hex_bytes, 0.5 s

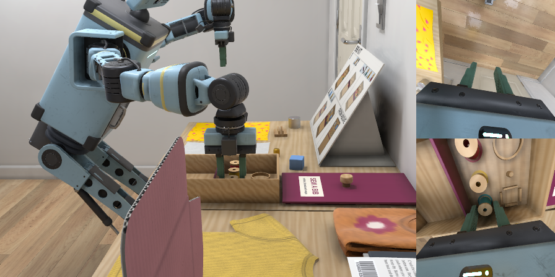R 33 427 1051, 0 100 0, 99 0 -13, 35. L 44 285 1906, 0 100 0, 10 0 100, 40. Base. Camera 467, -1 29 96, 100 5 0

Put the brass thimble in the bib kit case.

88C81C586800800800A36800800800800800800A2B800800800
